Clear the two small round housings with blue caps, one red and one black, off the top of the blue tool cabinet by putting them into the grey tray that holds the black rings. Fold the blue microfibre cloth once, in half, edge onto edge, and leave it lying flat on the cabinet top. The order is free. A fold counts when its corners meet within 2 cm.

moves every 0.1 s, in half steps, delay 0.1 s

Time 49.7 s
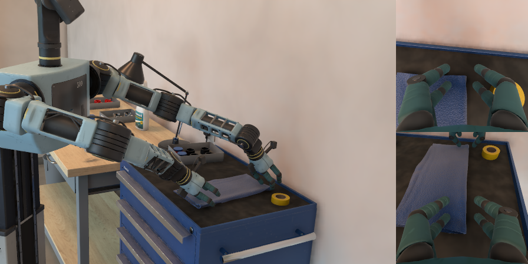C516 R513663621559564549564500423043t519470631i519530631m481531631r481469631e445592535 L570664661546583532556500417043t519530631i519470631m481471631r481529631e474603672

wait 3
R495484496 L494482498
R492460494 L491458495
R483428489 L482426491
R471402485 L470400487
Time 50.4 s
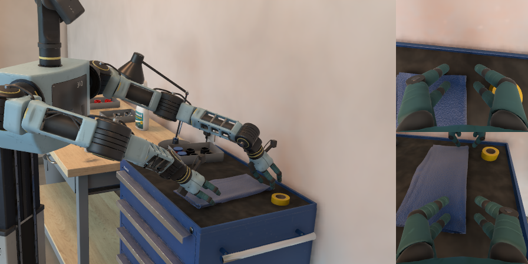C516 R513661620559564549564500423044t519470631i519530631m481531631r481469631e445590534 L570662661546583532556500417045t519530631i519470631m481470631r481530631e474602673

R450392479 L452390478
R431392472500500500500 L432390470
R416404465 L416402465
R409416460e473438436 L408414462
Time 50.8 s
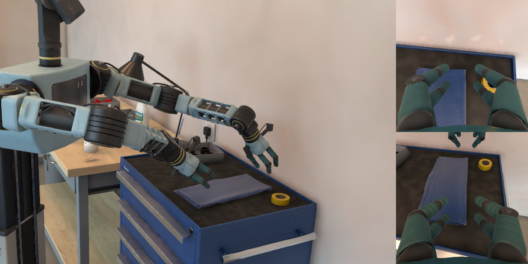C516 R505642616560564549563500423044t519470631i519530631m481531631r481469631e443577522 L562643657547582531556500417045t519530631i519469631m481469631r481530631e472597685

R416432465e473444446 L416430465
R431446472 L431446472
R453466482 L452466480
R475482490
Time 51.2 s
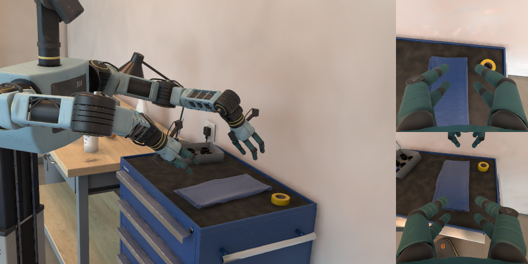C516 R492631611560564549563500423044t519470631i519530631m481531631r481469631e439569514 L548632651547582531556499417045t519530631i519469631m481469631r481530631e471595690

hold
hold
hold
hold
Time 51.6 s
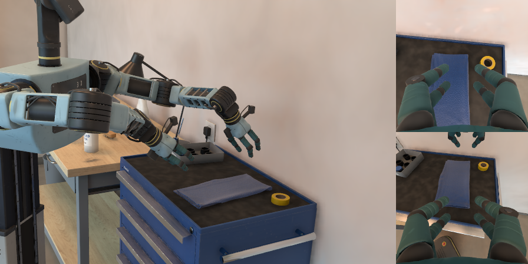C516 R490630610559564549564500423044t519470631i519530631m481531631r481469631e439568514 L547631651546583532556500417045t519530631i519469631m481469631r481530631e471595690

hold
hold
hold
hold
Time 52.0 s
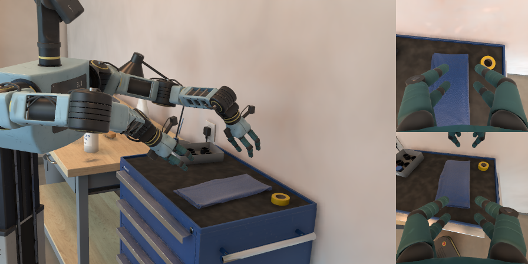C516 R490629610559564549564500423044t519470631i519530631m481531631r481469631e439568514 L547631651546583532556500417045t519530631i519469631m481469631r481530631e471595690

hold
hold
hold
hold
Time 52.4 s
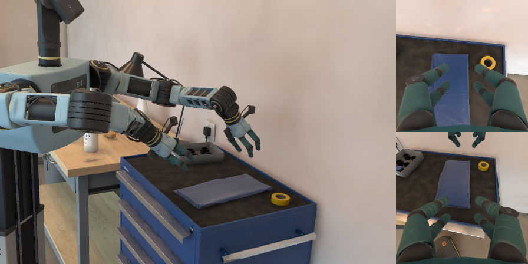C516 R490630610559564549564500423044t519470631i519530631m481531631r481469631e439568514 L547631651546583532556500417045t519530631i519469631m481469631r481530631e471595690

done
